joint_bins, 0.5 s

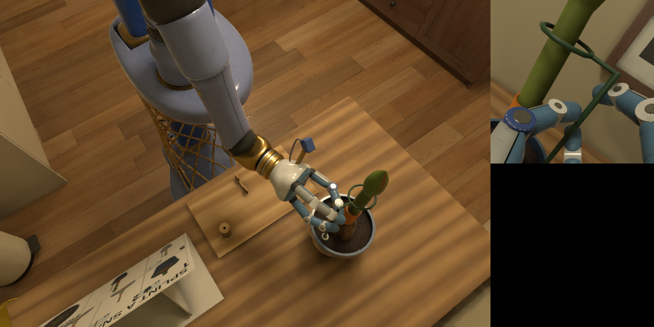R joints 15 41 10 130 -22 -79 87, 637 23 246, 97 24 1, 24 -97 1, 25, tips 0 1 142, 25 15 149, -26 16 149. Torso joints 584. Base. Camera 700 -198 843, -38 21 -90, 58 82 -5

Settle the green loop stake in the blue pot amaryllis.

128 128 128 128 128 128 128 0 128 121 130 122 121 125 130 127 128 128 128 128 128
